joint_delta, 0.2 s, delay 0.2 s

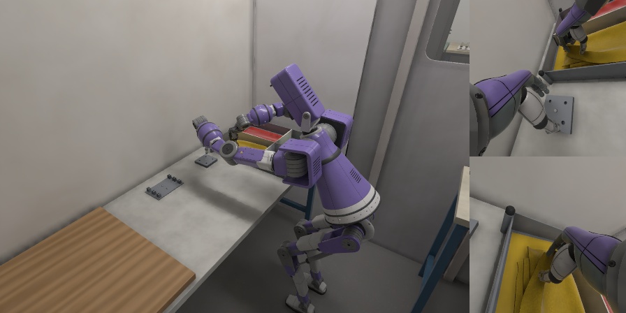R joints 127 29 -104 84 54 -75 90, 666 -141 860, 4 -2 -100, 90 -44 4, 22, tips 15 21 124, 15 73 125, 6 43 74, -10 40 66. L joints 113 11 -53 41 73 -77 -32, 700 67 905, -6 8 -100, -58 81 10, 70, tips 15 -4 125, 21 -89 125, 4 -89 125, -13 -90 122. Torso joints 329. Base. Camera -335 1154 1760, 52 -68 -52, -80 -60 -2

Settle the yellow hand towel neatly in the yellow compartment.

R492498501493501505497501t500500500i500500500m500500500r500501500 L500500500500500500500501t500500500i500500500m500500500r500500500 B500500500
